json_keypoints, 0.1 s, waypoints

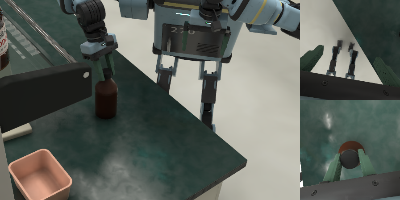R 497 -280 168, 20 28 -94, 81 -59 0, 35. L 432 17 269, 0 0 -100, 0 -100 0, 110. Camera 1653 -64 1067, -76 -4 -65, -12 99 7
{"right": {"points": [473.2, -313.4, 280.4, 475.1, -263.6, 167.8, 519.7, -296.0, 167.7]}, "left": {"points": [432.2, 17.2, 389.2, 432.3, -47.9, 269.3, 432.1, 82.1, 269.2]}}

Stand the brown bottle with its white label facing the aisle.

{"right": {"points": [468.6, -309.2, 281.1, 489.8, -272.1, 168.5, 504.7, -286.5, 168.4]}, "left": {"points": [432.0, 17.2, 389.2, 432.2, -47.8, 269.3, 432.0, 82.2, 269.2]}}
